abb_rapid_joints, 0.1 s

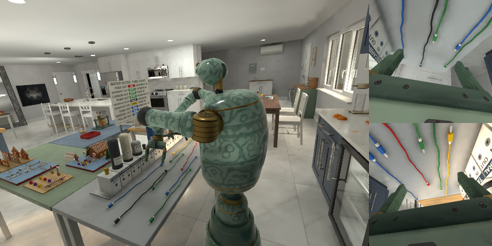R joints 111 35 -134 101 -127 95 -55, 469 -322 154, 2 -50 -87, 100 3 0, 110. L joints 103 -5 -123 75 -114 108 -47, 458 59 155, -1 50 -87, -100 -3 0, 110. Torso joints 371. Base. Camera -157 841 654, 42 -86 -27, -90 -42 -8
T_ROB_R: MoveAbsJ [111.1,34.6,-134.4,100.7,-126.7,95.0,-55.5], vmax, fine, tool0;
T_ROB_R: g_MoveTo 110.0;
T_ROB_L: MoveAbsJ [102.6,-5.1,-123.4,75.4,-114.3,107.8,-46.9], vmax, fine, tool0;
T_ROB_L: g_MoveTo 110.0;
Set_torso [370.9];
Set_base [0.0,0.0,0.0];

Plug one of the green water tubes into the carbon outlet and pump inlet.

T_ROB_R: MoveAbsJ [112.6,35.2,-134.4,102.3,-127.1,95.6,-55.0], vmax, fine, tool0;
T_ROB_L: MoveAbsJ [104.2,-4.9,-123.2,77.1,-113.9,107.8,-45.7], vmax, fine, tool0;
Set_torso [350.3];
Set_base [0.1,0.0,0.0];
